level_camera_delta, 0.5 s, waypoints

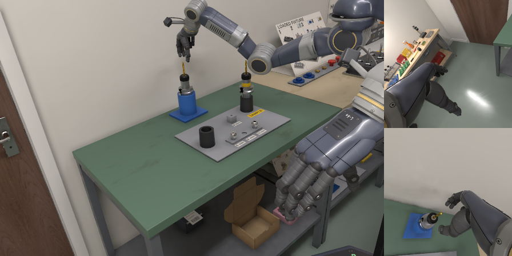R -67 383 1325, -5 100 5, -35 -6 93, 56, tips 15 11 124, 23 82 126, 6 82 125, -10 40 66, -21 39 60. L 158 333 373, 0 100 0, 97 0 22, 96, tips 15 12 123, 21 -106 124, 4 -106 125, -13 -107 122, -28 -104 102. Base. Camera 660, -5 48 88, 100 9 0

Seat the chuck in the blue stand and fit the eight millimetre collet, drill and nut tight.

R552461465521467517501t500499500i500500500m500499499r500500500l500500500 L501499500500500500500 B500500500
